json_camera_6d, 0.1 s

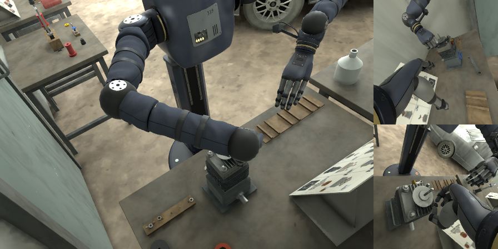R 162 94 814, 16 66 73, 24 -75 62, 7, tips 19 32 105, 18 62 108, 7 45 70, -10 41 63, -21 40 57. L 316 -96 894, 2 75 66, 52 -57 64, 96, tips 15 14 122, 21 -109 123, 4 -109 124, -13 -109 121, -28 -107 100. Base. Camera 894, -16 -66 -74
{"right": {"position": [0.162, 0.094, 0.814], "rotation": [-0.959, -0.072, 0.276, 0.235, -0.747, 0.622], "gripper": 0.007, "thumb": [0.019, 0.032, 0.105], "index": [0.018, 0.062, 0.108], "middle": [0.007, 0.045, 0.070], "ring": [-0.010, 0.041, 0.063], "little": [-0.021, 0.040, 0.057]}, "left": {"position": [0.316, -0.096, 0.894], "rotation": [-0.855, -0.328, 0.401, 0.518, -0.569, 0.639], "gripper": 0.096, "thumb": [0.015, 0.014, 0.122], "index": [0.021, -0.109, 0.123], "middle": [0.004, -0.109, 0.124], "ring": [-0.013, -0.109, 0.121], "little": [-0.028, -0.107, 0.100]}, "base": [0.000, 0.000, 0.000]}

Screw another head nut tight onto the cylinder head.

{"right": {"position": [0.163, 0.093, 0.814], "rotation": [-0.958, -0.071, 0.276, 0.235, -0.747, 0.622], "gripper": 0.006, "thumb": [0.009, 0.033, 0.105], "index": [0.026, 0.061, 0.108], "middle": [0.007, 0.045, 0.070], "ring": [-0.010, 0.041, 0.063], "little": [-0.021, 0.040, 0.057]}, "left": {"position": [0.316, -0.096, 0.894], "rotation": [-0.855, -0.328, 0.401, 0.518, -0.569, 0.639], "gripper": 0.096, "thumb": [0.015, 0.015, 0.122], "index": [0.021, -0.108, 0.123], "middle": [0.004, -0.109, 0.124], "ring": [-0.013, -0.110, 0.121], "little": [-0.028, -0.107, 0.099]}, "base": [0.000, 0.000, 0.000]}
